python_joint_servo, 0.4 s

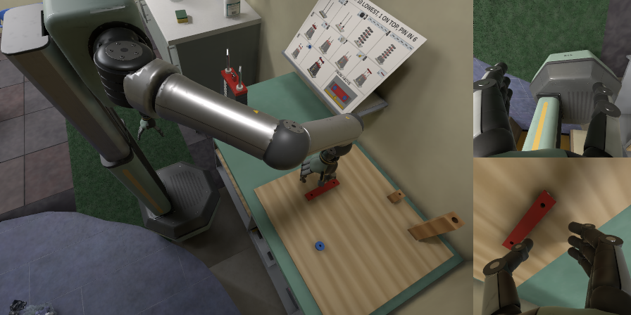R joints 80 53 -106 68 -66 3 -34, 553 -463 906, 0 0 -100, -77 64 0, 55, tips 0 -40 145, 23 33 147, 0 33 147, -23 33 147. L joints 0 27 -107 29 0 6 -90, -21 365 471, -17 -12 -98, 96 -25 -13, 126, tips 0 76 145, 23 -74 147, 0 -74 147, -23 -74 147. Torso joints 858. Base. Camera 103 -677 1701, 23 46 -86, 91 -42 2
right.servo_j([1.400, 0.931, -1.851, 1.190, -1.146, 0.059, -0.592])
right.gripper.move(0.055)
right.move_thumb(0.000, -0.040, 0.145)
right.move_index(0.023, 0.033, 0.147)
right.move_middle(0.000, 0.033, 0.147)
right.move_ring(-0.023, 0.033, 0.147)
left.servo_j([0.000, 0.476, -1.862, 0.511, -0.002, 0.109, -1.564])
left.gripper.move(0.126)
left.move_thumb(0.000, 0.076, 0.145)
left.move_index(0.023, -0.074, 0.147)
left.move_middle(0.000, -0.074, 0.147)
left.move_ring(-0.023, -0.074, 0.147)
torso.move(0.858)
base.move(0.000, 0.000, 0.000)

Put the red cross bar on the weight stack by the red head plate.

right.servo_j([1.318, 0.850, -1.742, 0.913, -1.182, 0.082, -0.134])
right.gripper.move(0.049)
right.move_thumb(0.000, -0.034, 0.145)
right.move_index(0.023, 0.032, 0.147)
right.move_middle(0.000, 0.032, 0.147)
right.move_ring(-0.023, 0.032, 0.147)
left.servo_j([0.000, 0.475, -1.862, 0.510, -0.002, 0.110, -1.564])
